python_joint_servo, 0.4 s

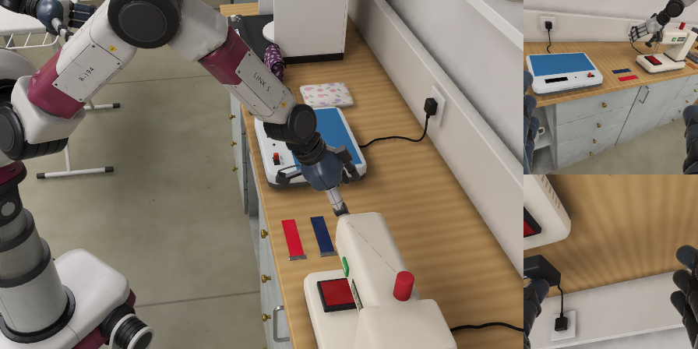R joints 162 37 -42 105 -52 -7 -41, 418 -686 184, 37 -37 -85, 80 60 9, 112, tips 0 -66 145, 23 64 146, 0 64 147, -23 64 147. L joints 141 56 37 133 44 -17 -28, 425 48 346, 22 -95 -23, -96 -25 14, 126, tips 0 76 145, 23 -74 147, 0 -74 147, -23 -74 147. Torso joints 256. Camera -337 -1046 920, 62 47 -63, 60 -80 -1
right.servo_j([2.822, 0.638, -0.731, 1.827, -0.907, -0.119, -0.707])
right.gripper.move(0.112)
right.move_thumb(0.000, -0.066, 0.145)
right.move_index(0.023, 0.064, 0.146)
right.move_middle(0.000, 0.064, 0.147)
right.move_ring(-0.023, 0.064, 0.147)
left.servo_j([2.454, 0.977, 0.654, 2.323, 0.776, -0.296, -0.485])
left.gripper.move(0.126)
left.move_thumb(0.000, 0.076, 0.145)
left.move_index(0.023, -0.074, 0.147)
left.move_middle(0.000, -0.074, 0.147)
left.move_ring(-0.023, -0.074, 0.147)
torso.move(0.256)

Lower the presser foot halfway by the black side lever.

right.servo_j([2.779, 0.639, -0.735, 1.831, -0.904, -0.072, -0.694])
right.move_index(0.023, 0.064, 0.147)
